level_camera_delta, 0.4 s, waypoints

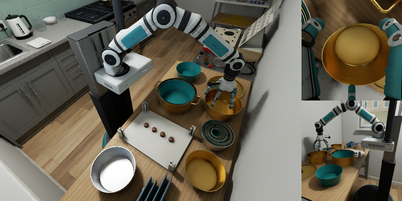R 399 679 634, 0 100 0, 73 1 69, 154, tips 0 -85 146, 81 -26 146, 50 69 147, -50 69 146, -81 -26 147. Base. Camera 835, -2 74 67, 100 3 0

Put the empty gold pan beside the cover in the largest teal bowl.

R547529530501499499499t500501500i500500500m500500500r500499500l500500500 B500500500
